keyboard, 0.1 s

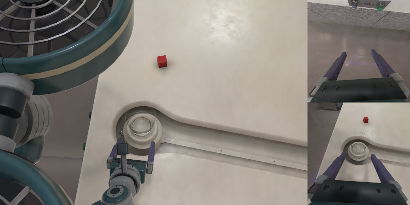R -55 740 280, 9 62 78, 99 0 -11, 80. L -404 758 419, 12 99 -1, 11 -2 -99, 80. Camera 829, -1 87 49, 100 1 0

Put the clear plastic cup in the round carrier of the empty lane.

esc
